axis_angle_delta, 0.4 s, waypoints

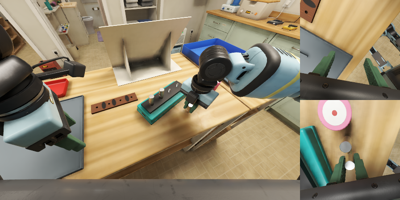R 460 -167 30, 1 0 -100, -75 -66 -1, 19. L 306 184 146, 0 0 -100, -75 -66 0, 66. Base. Head 0 51. Camera 216 0 382, 63 0 -77, 0 -100 0

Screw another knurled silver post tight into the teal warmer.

right position: 0.9 1.0 8.9; rotation: 0.00 0.01 1.00 24.7; gripper: 1.3
left position: 0.0 0.0 0.0
